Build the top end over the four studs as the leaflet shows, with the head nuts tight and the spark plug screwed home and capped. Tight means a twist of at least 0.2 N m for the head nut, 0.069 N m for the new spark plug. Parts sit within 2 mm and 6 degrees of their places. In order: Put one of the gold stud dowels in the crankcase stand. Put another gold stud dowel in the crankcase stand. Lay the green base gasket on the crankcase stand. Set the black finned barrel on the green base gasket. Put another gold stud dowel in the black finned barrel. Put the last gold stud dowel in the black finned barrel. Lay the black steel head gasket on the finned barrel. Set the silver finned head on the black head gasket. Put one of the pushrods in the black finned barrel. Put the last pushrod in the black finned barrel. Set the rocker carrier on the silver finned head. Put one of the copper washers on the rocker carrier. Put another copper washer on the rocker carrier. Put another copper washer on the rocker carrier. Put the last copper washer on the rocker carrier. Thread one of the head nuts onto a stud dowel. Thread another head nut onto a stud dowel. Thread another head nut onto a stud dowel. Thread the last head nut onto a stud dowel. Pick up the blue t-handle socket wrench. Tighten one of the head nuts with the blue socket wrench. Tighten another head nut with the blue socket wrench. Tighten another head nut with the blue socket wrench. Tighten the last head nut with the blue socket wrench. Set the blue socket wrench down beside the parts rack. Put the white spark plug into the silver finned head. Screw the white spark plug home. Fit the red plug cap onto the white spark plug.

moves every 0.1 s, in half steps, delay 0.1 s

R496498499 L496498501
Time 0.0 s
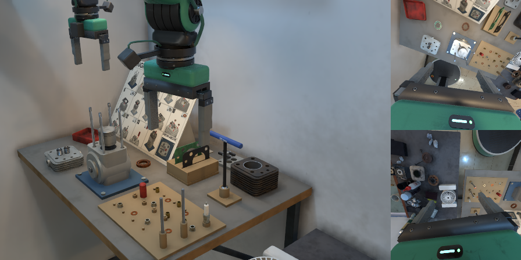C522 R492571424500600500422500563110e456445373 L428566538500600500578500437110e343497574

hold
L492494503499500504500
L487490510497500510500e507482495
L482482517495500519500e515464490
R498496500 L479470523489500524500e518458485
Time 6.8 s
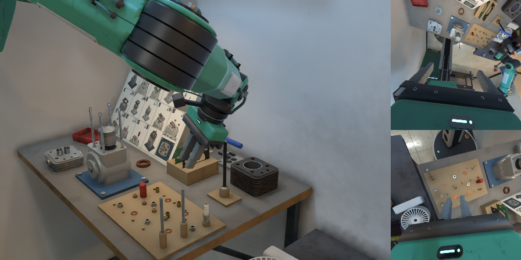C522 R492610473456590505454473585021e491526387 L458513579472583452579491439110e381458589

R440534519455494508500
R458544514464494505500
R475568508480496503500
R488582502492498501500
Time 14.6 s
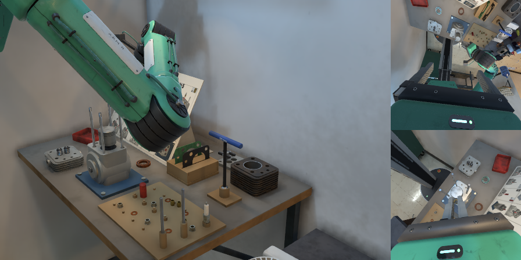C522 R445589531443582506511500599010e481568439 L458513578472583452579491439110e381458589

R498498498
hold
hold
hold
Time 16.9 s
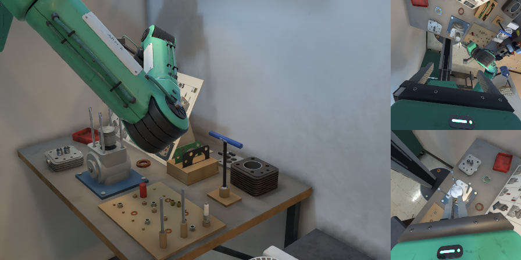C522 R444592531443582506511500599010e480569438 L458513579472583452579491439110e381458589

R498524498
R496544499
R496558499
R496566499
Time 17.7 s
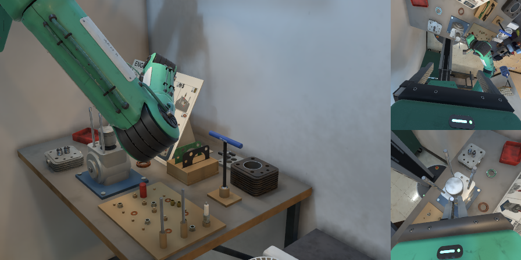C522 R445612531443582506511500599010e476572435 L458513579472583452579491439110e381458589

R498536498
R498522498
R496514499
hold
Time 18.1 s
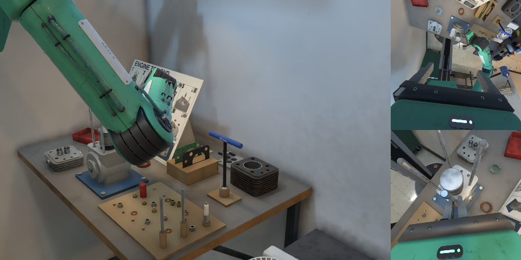C522 R445621531443582506511500599010e473574435 L458513579472583452579491439110e381458589

hold
hold
R496498499500500500508
hold
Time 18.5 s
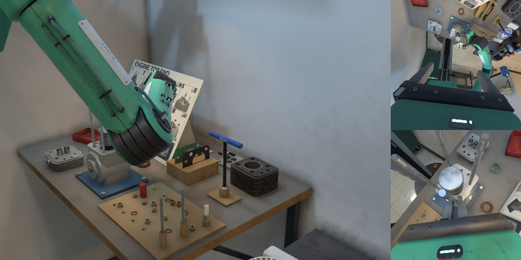C522 R444622531443582506511500599010e473574435 L458513579472583452579491439110e381458589

hold
hold
hold
hold
R508490499
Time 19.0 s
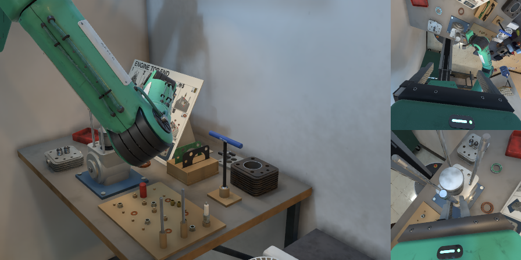C522 R444622531443582506511500599018e473574435 L458513579472583452579491439110e381458589

R520480497
R535470493502496498500
R545466488501490496503
R544482480505476489500
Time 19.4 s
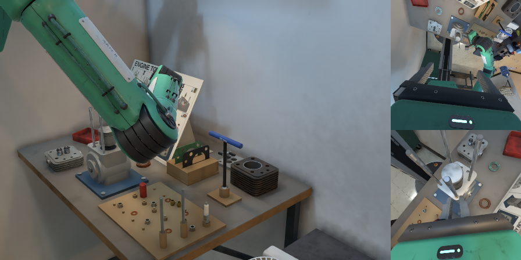C522 R450618530443582506509499600018e476572434 L458513579472583452579491439110e381458589

R534504471508458485500
R529518464509446480500
R530524457511438476500
R532524455511432476500
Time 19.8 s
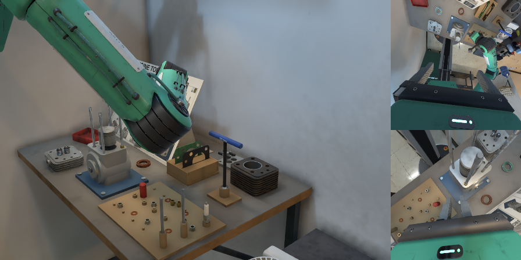C522 R458620523454589494476494597021e482567434 L458513579472583452579491439110e381458589

R534522455507430479500
R534522457504430483500
R532522457500430486500
R532522457496430486500
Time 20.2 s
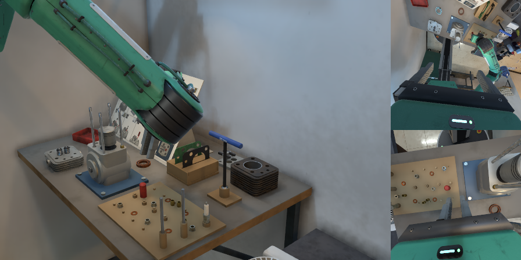C522 R466625514474595480429496571021e487562433 L458513579472583452579491439110e381458589

R532522457492430489500
R533522459489430491500
R535518459485430494500
R532516457482430499500
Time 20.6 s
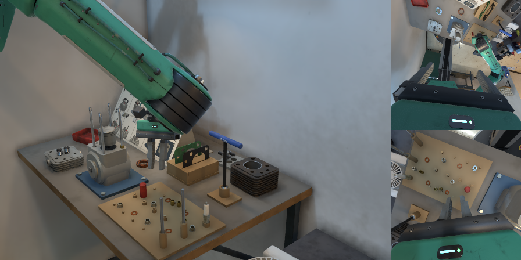C522 R474630505496594466403505525021e491557434 L458513579472583452579491439110e381458589

R532516457478432499500
R530518457474436500500
R529516462474438502500
R524516468478448503500
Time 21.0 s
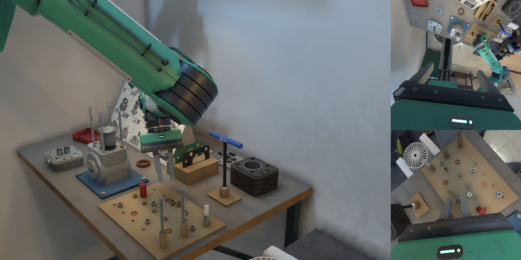C522 R481635496517587453403505474021e494554437 L458513579472583452579491439110e381458589

R517516475484462500500
R508518487492480499500
R501520496
R498514498500498500500
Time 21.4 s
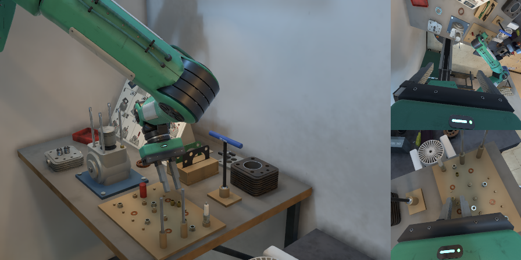C522 R485639491528582450412500452021e495554438 L458513579472583452579491439110e381458589

hold
hold
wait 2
R498504500
R496512501
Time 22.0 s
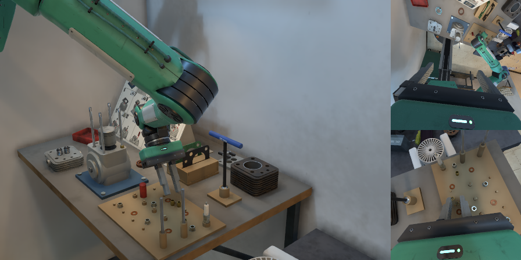C522 R485640491528582450413500451021e494554439 L458513579472583452579491439110e381458589

R496520501
R496524501
R496520501
R496514501
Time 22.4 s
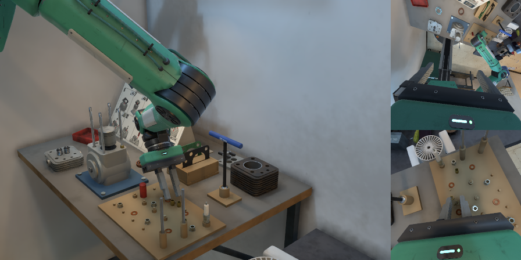C522 R485644492528582450413500451021e493556440 L458513579472583452579491439110e381458589

R498506498
hold
hold
R498498500500500500487
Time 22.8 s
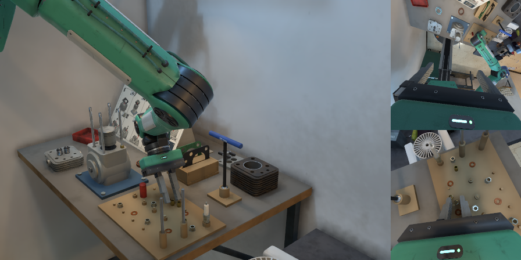C522 R485647492528582450413500451021e492557440 L458513579472583452579491439110e381458589

hold
hold
hold
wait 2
R498484498
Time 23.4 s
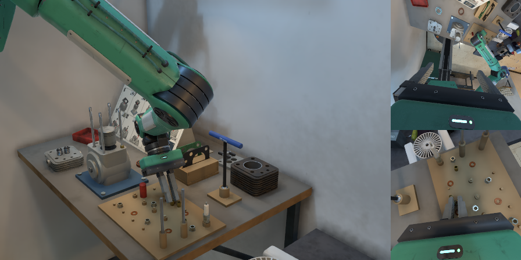C522 R485647492528582450413500451010e492557440 L458513579472583452579491439110e381458589

R498468498e512484500
R496442499
R492418501
R491392505500498500500
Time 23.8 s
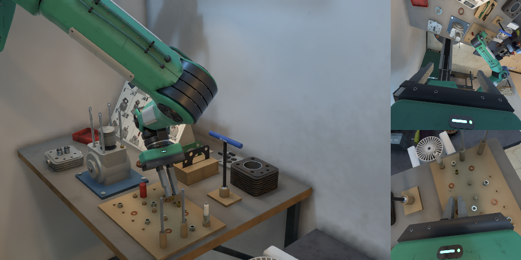C522 R484640492528582450413500451010e495554439 L458513579472583452579491439110e381458589

R483378510500492500500e530460498
R463386527502478502500e537448531
R437404543503464506500e538440569
R415422558505452505500e531442603
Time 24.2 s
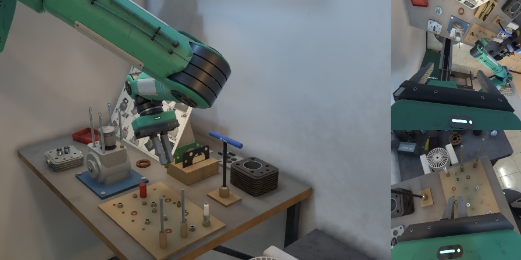C522 R480617495531583454417500444010e501545439 L458513578472583452579491439110e381458589

R400432567505444507500e520442630
R395434569505440505500e509434650
R397434569503440504500e493420665
R397434571500442500500e469406682
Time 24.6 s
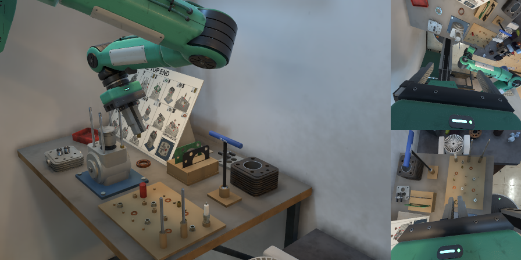C522 R461601508543586473445500416010e506532465 L458513579472583452579491439110e381458589

R397432571499442494500e442394692
R399434569499442492500e415376688
R406440564497448492500e407384655
R422454551497458492500e416426605
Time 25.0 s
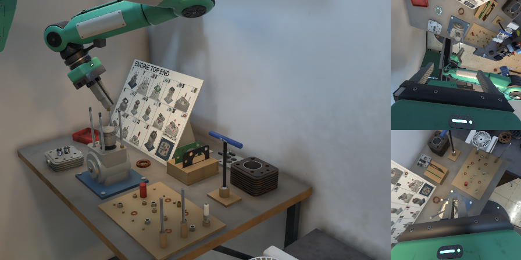C522 R440587523553585494487501401010e494509505 L458513579472583452579491439110e381458589

R441474539499466494500e431450570
R463504525499476496500e446470548
R480530515500486498500e462494530
R491536507
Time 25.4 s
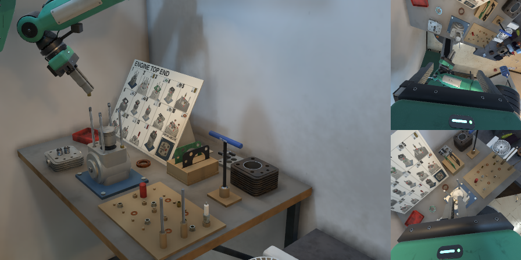C522 R427582533557582507513500401010e478497524 L458513579472583452579491439110e381458589

R496530503
R498516498
hold
R498500498
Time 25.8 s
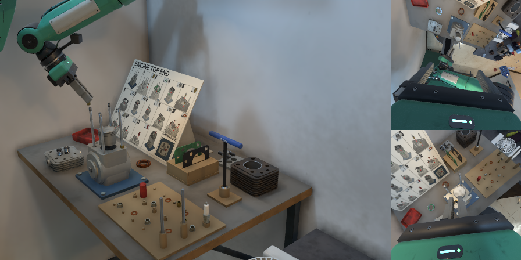C522 R426589534557582508515500401010e475500526 L458513579472583452579491439110e381458589

hold
hold
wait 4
R499498496
hold
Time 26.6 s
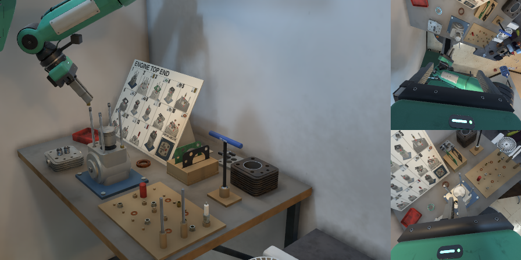C522 R425589534557582509515500401010e475500525 L458513579472583452579491439110e381457589

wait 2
R500500498
hold
R502502498
R502502500
R502504500
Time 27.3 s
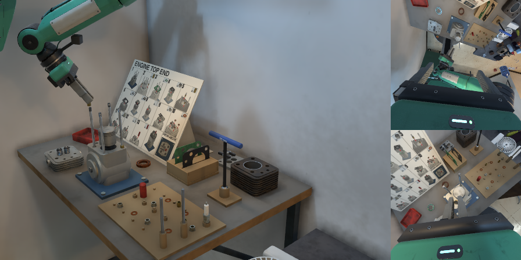C522 R426589533557582509515500401010e476500525 L458513579472583452579491439110e381457589

R500504498
R500504498
R498504498
hold
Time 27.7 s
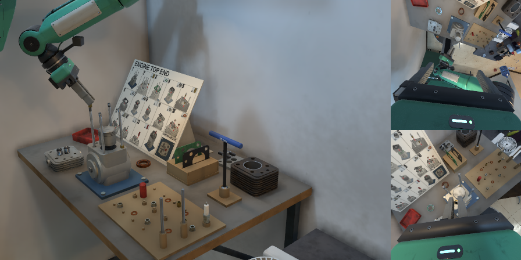C522 R427590534557582509515500401010e476501525 L458513579472583452579491439110e381457589

R498502498
R498506498
R498508498
R498498498
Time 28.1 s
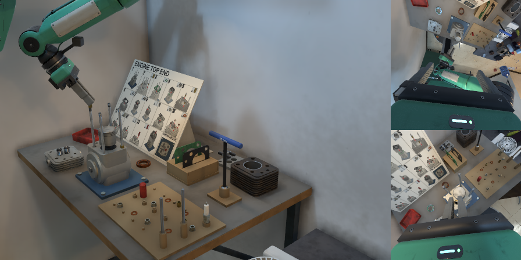C522 R427590534557582509515500401010e476501525 L458513579472583452579491439110e381457589

hold
hold
hold
hold
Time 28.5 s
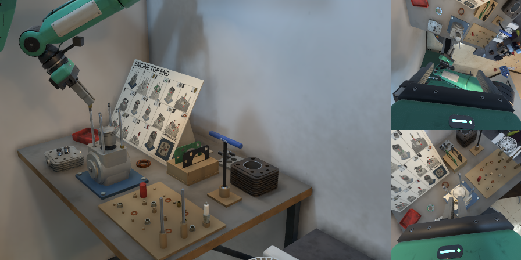C522 R427590534557582509515500401010e476501525 L458513579472583452579491439110e381458589

hold
hold
R500498500
R500496500
R498498500
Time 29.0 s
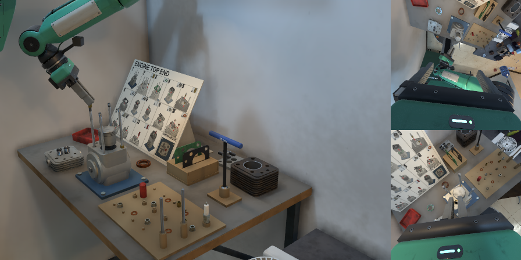C522 R427590534557582509515500401010e476501525 L458513579472583452579491439110e381457589

R496500501
hold
R496502499
R498502498
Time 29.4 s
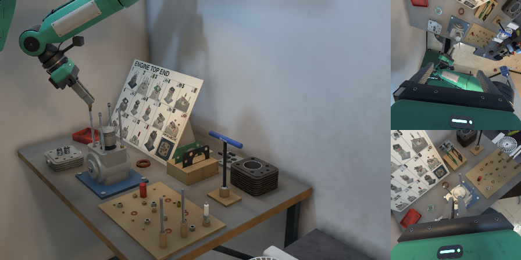C522 R426590534557582509515500401010e476501525 L458513579472583452579491439110e381457589

hold
R500502498
R498504498
R498506498
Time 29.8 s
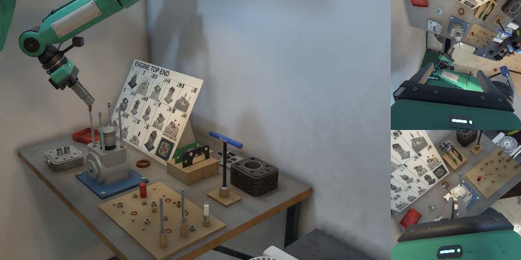C522 R426591534557582509515500401010e476501525 L458513579472583452579491439110e381457589

R498504498
R498502498
hold
hold
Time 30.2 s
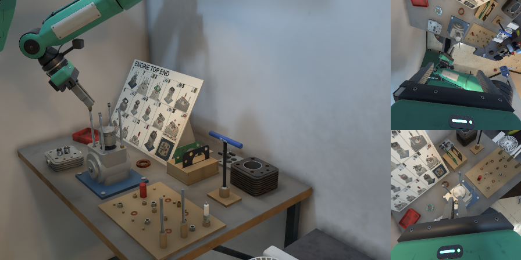C522 R426592534557582509515500401010e475502525 L458513579472583452579491439110e381457589

R500510498
R500526500
R498546500
R498562500
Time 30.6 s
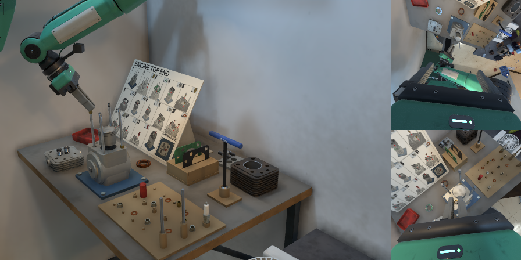C522 R426596534557582509515500401010e475504525 L458513579472583452579491439110e381457589

R500568500
R500566500
R500566498
R500564498
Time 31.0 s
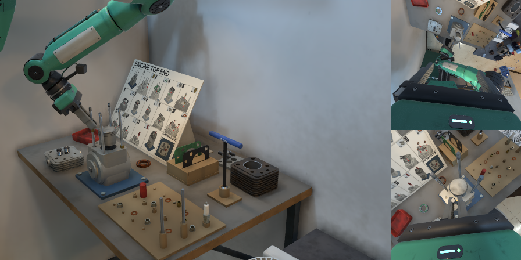C522 R426611534557582508515500401010e472514525 L458513579472583452579491439110e381457589

R498550498e496542488
R498534498e507542479
R500522498e507532481
R500514498
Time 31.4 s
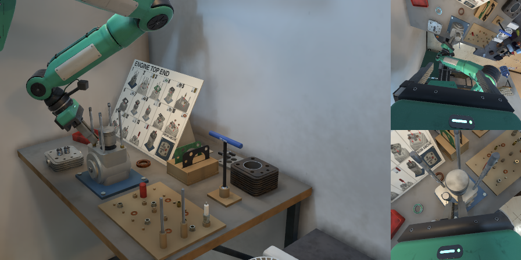C522 R426621534557582508515500401010e471523523 L458513579472583452579491439110e381457589

R498506498
hold
hold
R500498498
